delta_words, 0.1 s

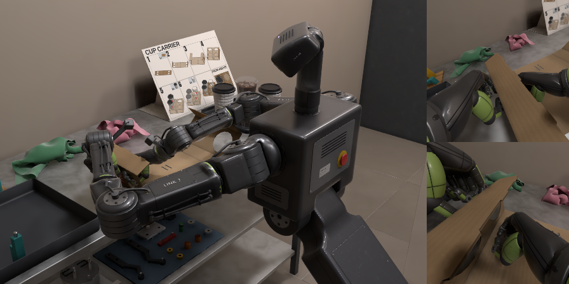R -262 846 1422, -36 86 -36, -76 -5 64, 0, tips 19 40 103, 19 56 105, 7 44 70, -10 40 62, -21 39 56. L -299 775 1384, 29 91 30, 65 4 -76, 3, tips 17 -34 106, 18 -60 108, 6 -43 74, -10 -40 66, -21 -39 60. Base. Camera 842, 0 44 90, 100 0 0

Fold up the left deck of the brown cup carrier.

R right 5 down 1 away 5 tipright 1 open 2t498495503i499502502m500500502r500500501l501500501 L left 26 down 26 near 26 tipaway 0 open 1i500500501m500500500r500500500l500500499 B500500500
